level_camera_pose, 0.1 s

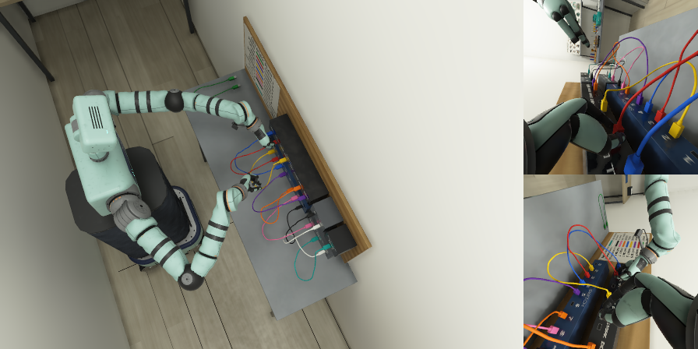R 18 1445 494, 71 71 3, -4 0 100, 0, tips 13 32 105, 14 47 105, 5 36 63. L 75 1484 696, 56 80 20, -39 4 92, 1, tips 18 -30 103, 13 -51 105, 6 -38 52. Base. Camera 2576, 2 94 35, 100 -2 0
R505861373571571503496500600000t500500500i500500500m500500500 L519871424556580520461504592001t500500500i500500500m500500500 B500500500

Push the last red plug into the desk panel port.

R505861373570571503496500600000i501500500m500500499 L521871425556580521461504592000t500469483i507533480m500500501
